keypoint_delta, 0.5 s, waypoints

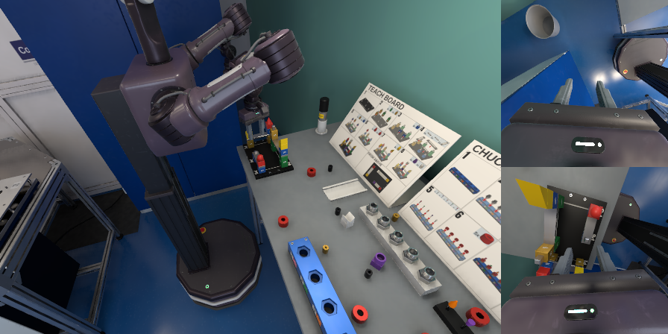R -37 547 820, -1 100 1, -84 0 -55, 46. L -158 565 1326, -1 100 0, -22 -1 -98, 46. Base. Camera 707, -7 66 75, 99 11 0

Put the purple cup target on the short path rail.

R588506318471500523530500473 L500500500 B500500500
